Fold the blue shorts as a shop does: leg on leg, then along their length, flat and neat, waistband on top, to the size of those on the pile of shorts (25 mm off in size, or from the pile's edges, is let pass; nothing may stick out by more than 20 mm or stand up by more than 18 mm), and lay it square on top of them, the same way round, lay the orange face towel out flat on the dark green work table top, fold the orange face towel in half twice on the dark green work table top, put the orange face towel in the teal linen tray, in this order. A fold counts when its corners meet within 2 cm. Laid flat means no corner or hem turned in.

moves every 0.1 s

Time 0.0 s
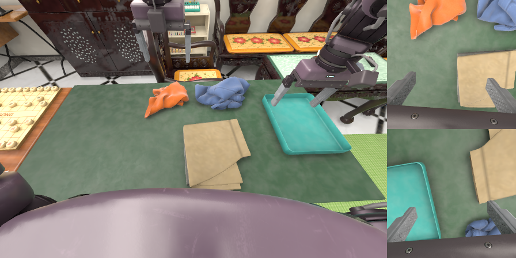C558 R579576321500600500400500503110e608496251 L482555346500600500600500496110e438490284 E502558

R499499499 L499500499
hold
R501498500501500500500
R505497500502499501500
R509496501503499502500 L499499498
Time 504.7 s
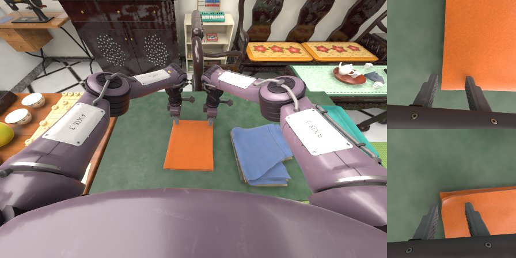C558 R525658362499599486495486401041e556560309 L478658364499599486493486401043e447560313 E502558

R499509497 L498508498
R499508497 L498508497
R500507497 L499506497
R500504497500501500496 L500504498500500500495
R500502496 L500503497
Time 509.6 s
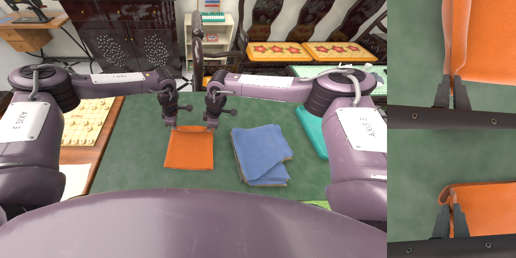C558 R523647343500600503494503400006e583552305 L476647346500600503493503400005e417551308 E502558

R499486483504500499500 L500487483504500499500
R498487482504500500500 L499487483504500499500
R499487483505500500500e506487497 L498487483504500500500e494499497
R499488483505500500500e503482498 L498488483505500500500e491493495
R499490483504500499500 L498490483505500499500
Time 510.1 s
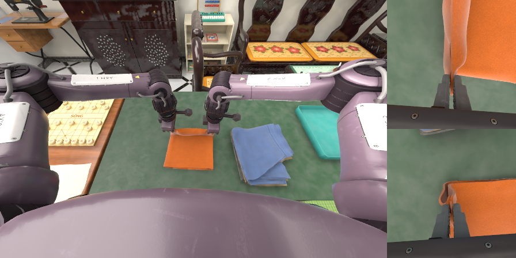C558 R523640335500599512494512401006e588545304 L475640337501599511493511401005e409548305 E502558

R498493482504500499500 L499492483505500499500
R498496482505500500500 L499495484504500500500
R499499483505500500500 L499498484504500500500
R500501483505500499500 L500501483505500500500
R500505482505500499500 L500504482505500500500
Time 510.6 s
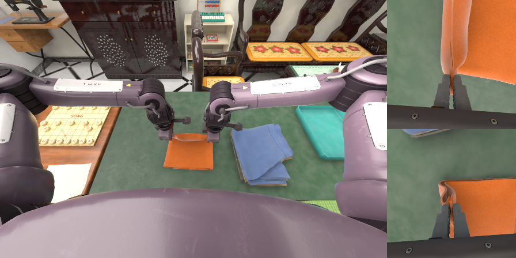C558 R522638326502598520494520402006e589544303 L474638329502598520493520402005e405548302 E502558

R500507482505500500500e498502501 L499506482505500500500
R499510483505500500500 L498508482505500500500
R499511484505500500500 L498510482505500499500
R498512483505500499500 L498512483505500499500
R499512483505500499500 L499513483505500500500
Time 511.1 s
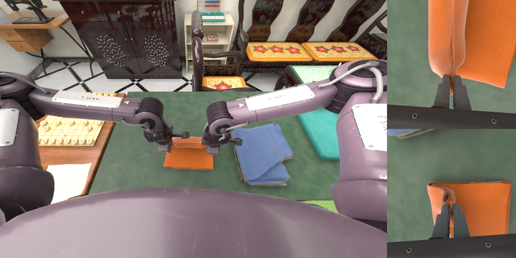C558 R521643317502596529494529405006e586547305 L474643320503596529493529405005e403551301 E502558

R499511483505500500500 L498513483505500500500e502507501
R499511483505500500500e485502506 L498512483505500499500
R499511482505500499500e478496507 L498512482505500500500
R500510483505500499500 L498512483505499500500
R499509486504500500500 L499510486505500500500
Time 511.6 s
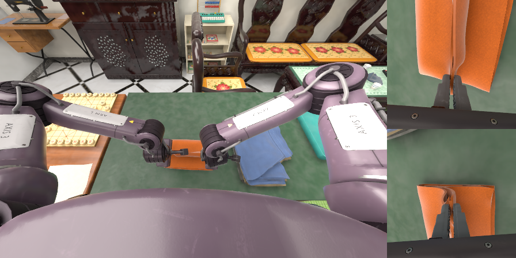C558 R521652308503592538494538408006e577551308 L473653311503592538494538408005e404558302 E502557

R500508490503500500500e488507503 L499507489503500500500
R500503494502500500500
hold
hold
hold
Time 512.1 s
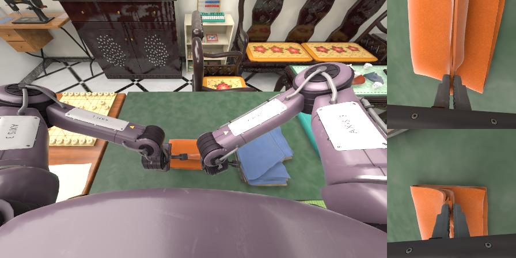C558 R520652305503591541494541409006e574551309 L472652308503591540494540409005e405558302 E502558

hold
hold
R501500500 L501500499
R501501501 L501500500
L501500500
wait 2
R500500497 L501501497501500500500
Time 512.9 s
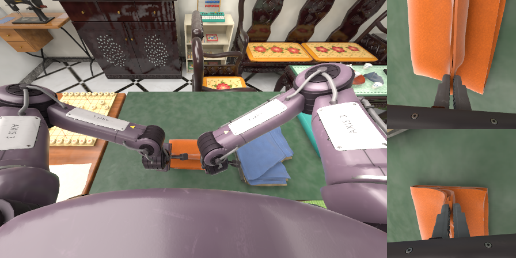C558 R520652306503591541494541409006e574551308 L472653308503592540494540409005e405559302 E502558

R500502496 L501502496
R500505495501500500500 L500504494
R500506493 L500506493
R500506492501500500500 L500507492501500500500
R499506493 L500506492
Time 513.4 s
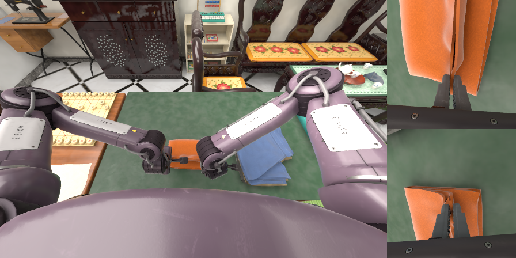C558 R520655303503591541494542409006e572554309 L472656306503591541494541409005e405561302 E502558

R499506493501500500500 L500505492501500500500
R500506492 L500505492
R500505491 L500505491
R500503491 L501504491
R500503492 L501503492
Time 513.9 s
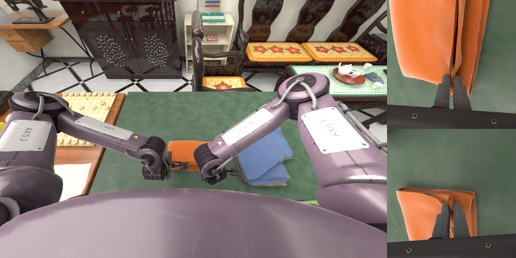C558 R520658300503591542494542410006e568558309 L472659302503591542494542410005e406564302 E502558

R500503494500500500515 L501502494500500500514
R500502497500500500504 L501501497500500500505
hold
R500499499
R500499499500500500494 L500500498
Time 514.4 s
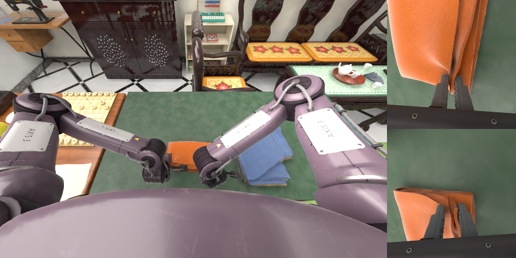C558 R520659298503591542495542410021e567559309 L472659301503591542494543410010e407565302 E502558

hold
hold
hold
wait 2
R500499499500500500503
R500499499500500500503
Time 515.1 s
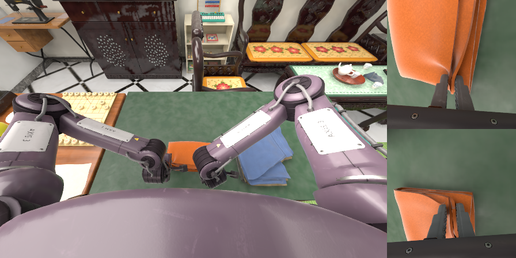C558 R520659298503591542495542409015e567559309 L472659300503591542494542410010e407565302 E502558

R500500499500500500495
hold
hold
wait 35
R501499499501500500510 L501499499500500500510
hold
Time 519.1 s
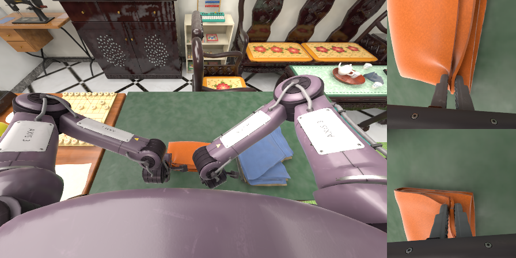C558 R520659298503590543495543410010e567559309 L472659300503591542494542410010e406565302 E502558

R500499498500500500500
hold
R500500499
hold
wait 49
R501497498499500500500 L500497498499500500500
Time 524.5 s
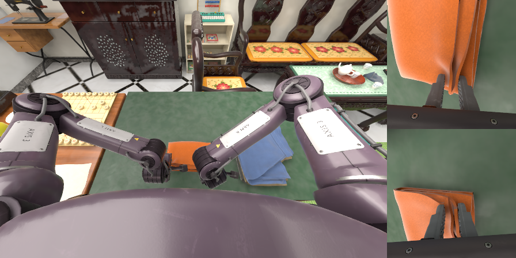C558 R520659298503591542495542410020e567559309 L472659301503591542494542410020e407565302 E502558

R501494496498500500505 L500495497498500500504
R500491495496500500500e504487501 L501492496496500500500
R500489494495500501503e506482501 L501489495495500501503
R503487496494500501500 L498485497494500501500
R507485499492500500500 L495482499493500501505
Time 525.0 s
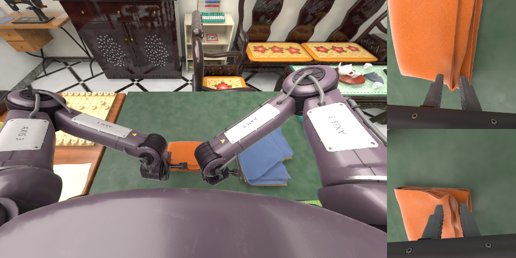C558 R520654296503594535494535407023e571552309 L472654299503594535494535406024e406562302 E502558

R510481502491500501503 L491479502491500501500
R512477505490500501506 L489477504489500501505
R514476505489500501500 L488476507489500501500e480476487
R514476505489500501507 L488477507490500501507e485475489
R511480504491500501500 L490482506492500501500
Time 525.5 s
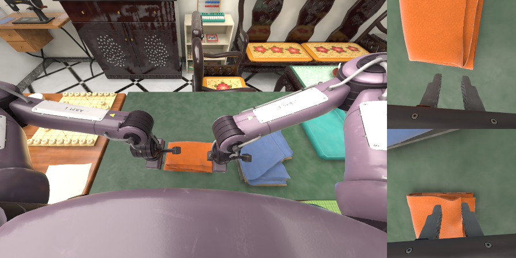C558 R527643299501599517494517402030e590542303 L465643302501599517493517402030e396551295 E502558

R508486502494500500500 L493487505494500501500e496484494
R505493501497500500500e508495494 L496493503496500500500
R502497500
hold
hold
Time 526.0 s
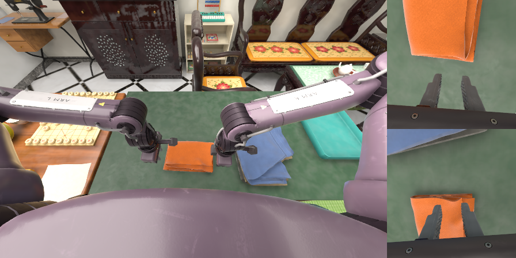C558 R529638300500599511494511401030e595538300 L463638304501599510493510401030e394545294 E502558

R498505498500500500505 L503504498501503500505
R496510497 L506509497501506500506
R492516496499501500500 L508515495501509500500
R489521495499501500507 L510520494502512500510
R488522495499501500500 L511522493502513500500
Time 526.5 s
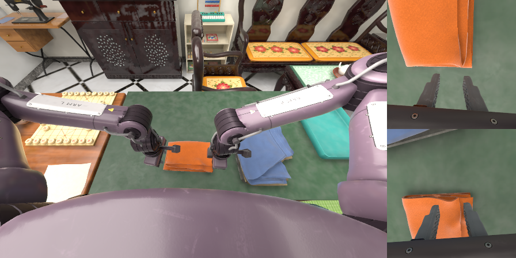C558 R525645299501600509493509401037e590543303 L467645302503599512480512403041e397548297 E502558

R488521495 L511522494502513500500
R491519495 L510519495501512500500
R494516496 L507517496501509500500
R496513499 L505513496501505499500
R498510499499500500505 L503511497500501499506
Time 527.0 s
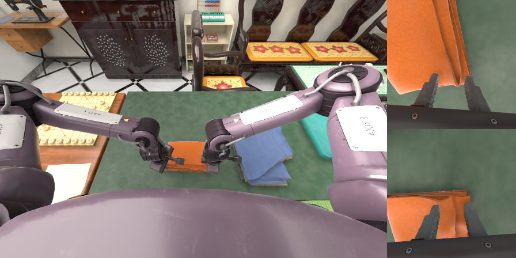C558 R521654297501600509493509401037e583551306 L471654300505599513463514408040e401555299 E502558

R500509499 L501509499500500500500
R501509499 L500509499
R501509499e499503501 L500509500
R500507499501500501497 L501508500500500500506
R500506499 L501506499500500500497
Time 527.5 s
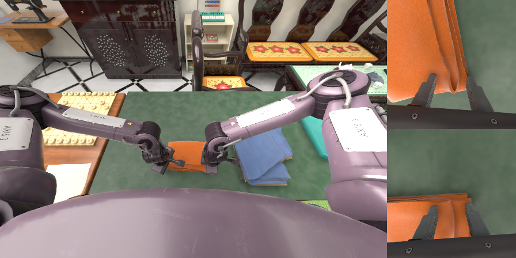C558 R521660297501600508493508401042e583553306 L471660300505599513462514409046e402558300 E502558

R500505499 L501504499
R500504499 L501503500500500500496
hold
L500503499
hold
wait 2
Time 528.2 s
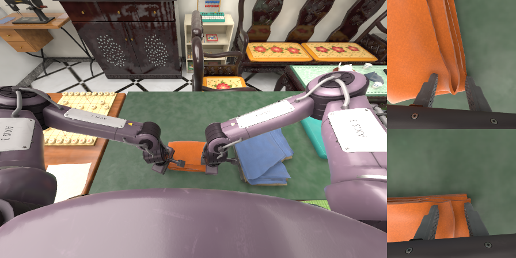C558 R521660298500600509493509401040e582554306 L471661300505599513462514409042e402558300 E502558

R500503499499500500497 L500503498500500500497
R500502498499500500495
R500502498500500500500 L500502498500500500500
R500503497500500500504 L500502498500500500505
R499503496500500500500 L500503497
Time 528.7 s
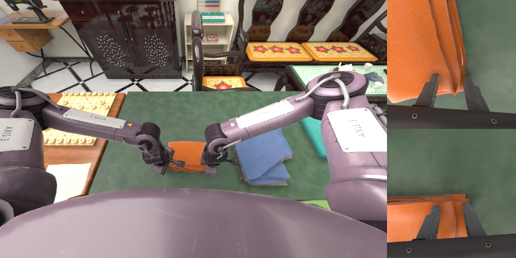C558 R520660297501600510493510401035e582554306 L471661300506599514462515409038e401558300 E502558

R499502496500500500507 L500503496500500500500
hold
R500503496500500500507 L499503496500500500507
hold
R500502496500500500507 L499503496500500500508
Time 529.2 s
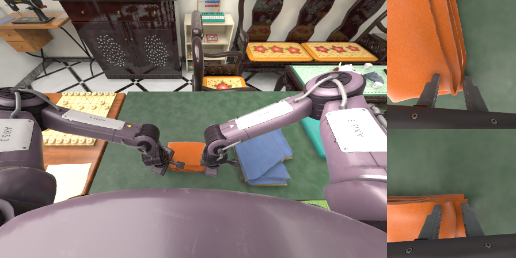C558 R520660297501599511493511401031e581554306 L471661300506599516462517409036e401559299 E502558

L499503496500500500500
R500502496500500500508 L499503497500500500507
L499503496500500500500
R500503496500500500507 L499503496500500500508
L499503496500500500500
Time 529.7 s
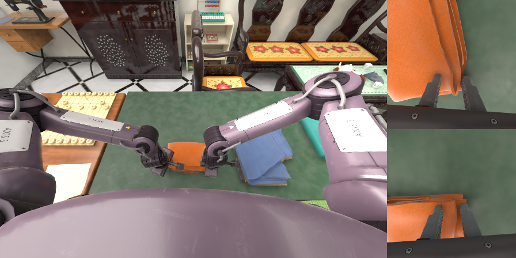C558 R520660296501599513492513401027e581555307 L471661299507598518462519409032e400559299 E502558

R500502497500500500507 L499503496500500500507
R500502496500500500500 L499503496500500500500
R500502496500500500507 L499503496500500500500e500499500
R500503496500500500500 L499503496500500500500
R500503497500500500490 L499503496500500500500
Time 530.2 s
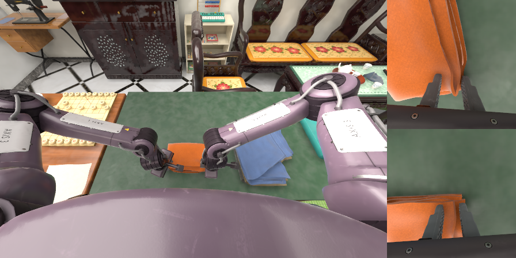C558 R520661295501599514492514401019e580555307 L471662299508598520463521410030e400560298 E502558

R500502497500500500490
R500502498500500500507
hold
hold
hold
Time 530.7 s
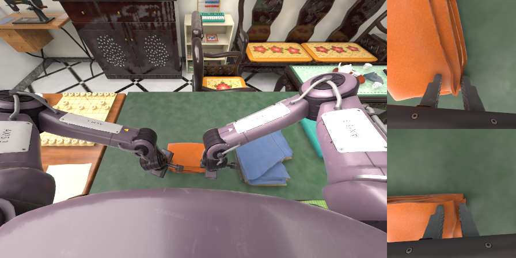C558 R520661295501599514492514401023e580555307 L471661299508598520463522410030e399560298 E502558

R501503498
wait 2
R501502498499500500497 L499504497499500501507
L498504497498500501506
hold
R501502498500500499504 L498504496499500500505
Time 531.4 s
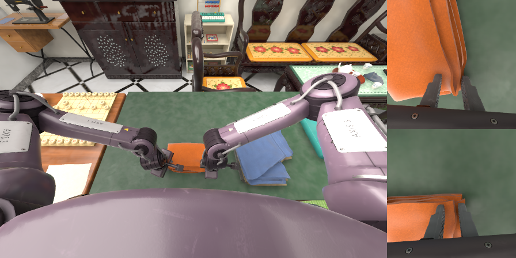C558 R520661295500599514492514401019e580556307 L471662299508598519463521410030e399560298 E502558

R501502497501500499507 L498503496500500500500
R501502497501500500508
R501502497501500500500 L499504497500500501500
R500502497501500499506 L499504497500500501507
R500502497501500499500 L498503497501500500500
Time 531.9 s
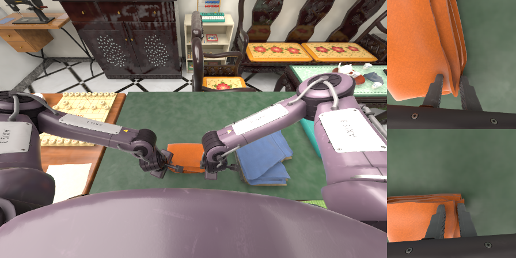C558 R520661295501598517492518402016e579556307 L471662298508597521463523410025e399560297 E502558

R500502497501500500500 L498503497
R500502497501500500509
hold
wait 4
R500501497 L499502497
R500500497 L499501497
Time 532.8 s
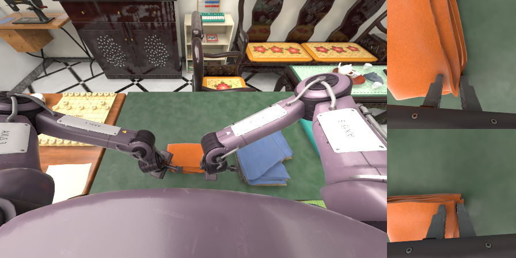C558 R520661295501598519492519402017e578556307 L471661298509597522463524410025e398560297 E502558

R500499497 L499499497
R501497498 L499496497
R501495498 L500495498499500500490
R500493499499500500490 L500495499500500500515
R500492500500500500514 L500493499
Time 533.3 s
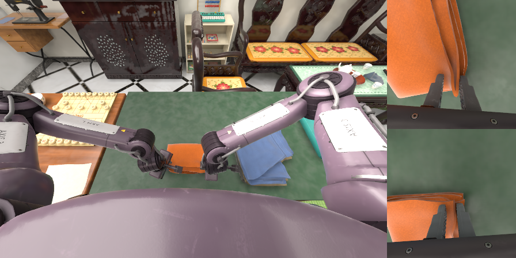C558 R520659294501598518493518402016e579555307 L471659298509597521463523410023e398559296 E502558

R501491499 L500490499
R501489499 L501487499
R501486499500500500512 L501485499500500500507
R500483499 L501483499500500500494
R500482498500500500494 L500482500500500501494e502487504
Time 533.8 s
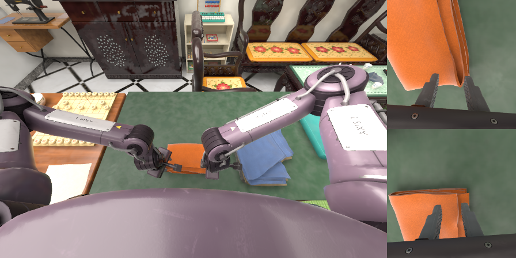C558 R520652294501598518492518402029e580551307 L471652297509597522463523410035e397555296 E502558

R500485499500500500494 L501484500500500501494
R500489499e500491500 L501488499
R500494499 L501494499500500500494
R500498499500500500496
L500500499
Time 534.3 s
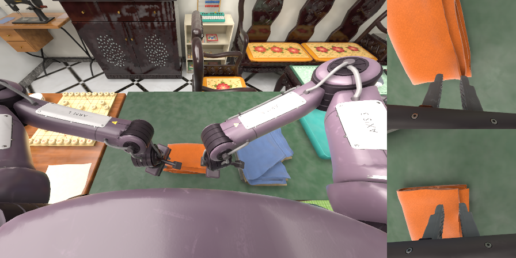C558 R520647294501598518492518402023e580547307 L471647298509597521463523410026e398551297 E502558

hold
hold
R501500499500500500504
L501500499500500500503
hold
hold
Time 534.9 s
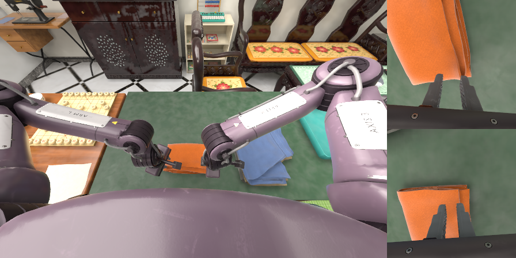C558 R520647294501598518492518402016e580547307 L471647298509597521463523410026e398551297 E502558

R500501498499500500500 L501501500500500499495
R500503498498500500503 L501502501500500498494
R501505499496500501500 L502504502500500498500
R502507498494500501503 L502505502500500497500
R502508498494500501500 L503506502499501497500
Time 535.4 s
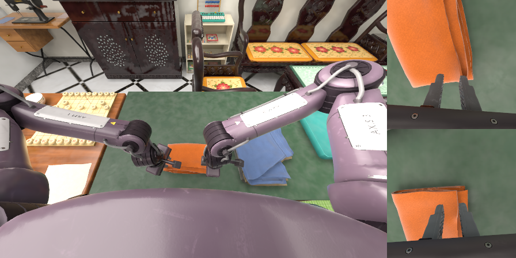C558 R520649294501599513492513401023e583548306 L471649299511597521463524410024e395553295 E502558

R500508498494500500503 L503506503500501496494
R500508498494500500500 L503505503500500496500
R500507498495500501500 L502505502500500497500
R501506499496500501500 L502504502500501497500
R502504499497500500500 L502502501
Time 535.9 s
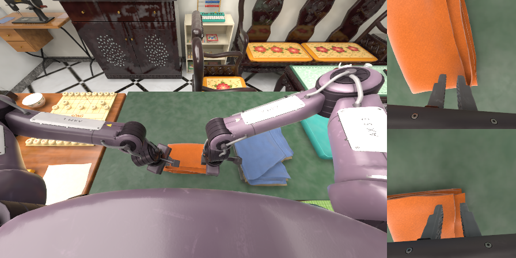C558 R520653293500600502492502400026e585551305 L472652300518596520464526410016e391555290 E502558

R501502499498500500500 L501501500500500499494
R501500499499500500504
L501500499500500500497
hold
L500499499500500500497
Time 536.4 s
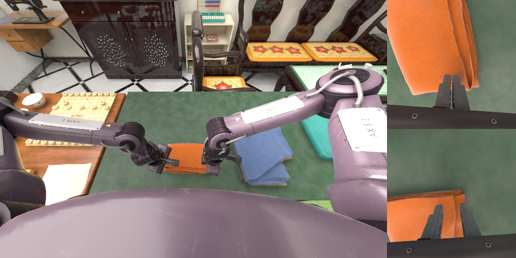C558 R521654293500600500492500400029e585552305 L473653301519596520464526410003e391555290 E502558

L500499499
R500500499500500500497
hold
hold
hold
R500501499 L500501498
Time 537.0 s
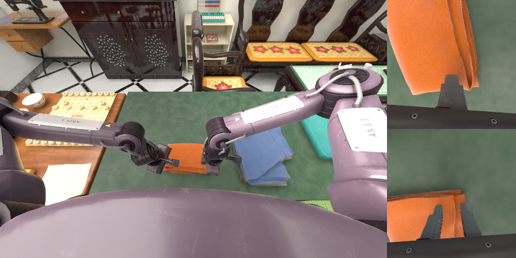C558 R520654294500600500492500400027e585552305 L473653301519596520464526410000e390555290 E502558

R500504499 L499503497
R500507499 L497504497
R501509498 L496505497
R501509498 L497506497
R501507499 L497506496
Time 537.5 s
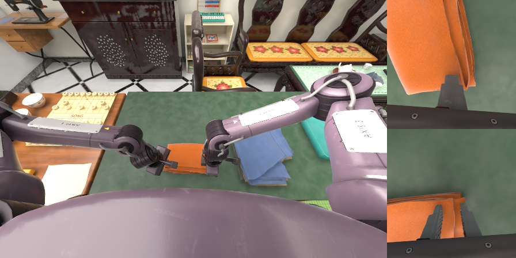C558 R520658293500600500492500400027e585554305 L471655300519596520464526410000e389557288 E502558

R500505499 L498505496
R500504499 L498504496
R500503499 L498504496
R500503499 L498504496
L497504497
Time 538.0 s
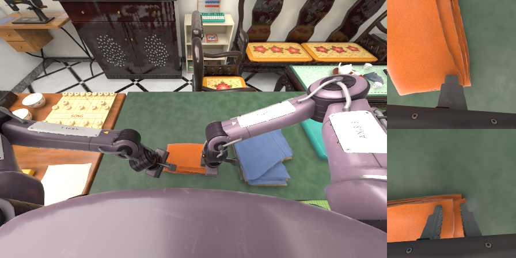C558 R520660293500600500492500400027e584556305 L470658298519596520464526410000e388558286 E502558

R501502499 L498503497
R500503499 L498503497
L498502497
R500502498 L498502497
L498502497
